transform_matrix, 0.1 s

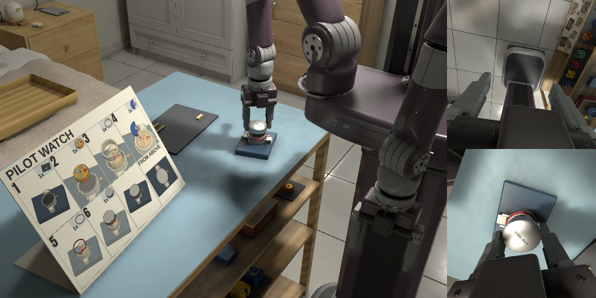R -24 -415 78, 0 0 -100, 70 -72 0, 57. L 342 69 141, 0 0 -100, 0 -100 0, 94. Base. Camera 1075 197 827, -69 -46 -56, -55 83 0
right matrix: 0.715 0.699 0.002 -0.024 0.699 -0.715 -0.002 -0.415 0.000 0.003 -1.000 0.078; gripper: 0.057
left matrix: 1.000 0.000 -0.001 0.342 0.000 -1.000 0.002 0.069 -0.001 -0.002 -1.000 0.141; gripper: 0.094
base: 0.000 0.000 0.000

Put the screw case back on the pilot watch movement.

right matrix: 0.709 0.705 0.002 -0.024 0.705 -0.709 -0.001 -0.415 0.000 0.002 -1.000 0.078; gripper: 0.047
